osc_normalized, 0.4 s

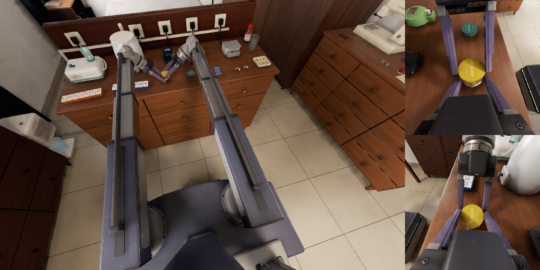R 869 -5 54, 1 77 -64, 100 -1 0, 56. L 869 17 23, 0 -64 -77, -100 -1 0, 54. Camera 27 -17 652, 49 -13 -86, -26 -97 0

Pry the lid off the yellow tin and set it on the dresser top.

[-0.001, -0.334, -0.098, -0.148, 0.009, -0.128, -0.15, -0.001, 0.001, -0.021, 0.025, -0.005, 0.000, -0.11]
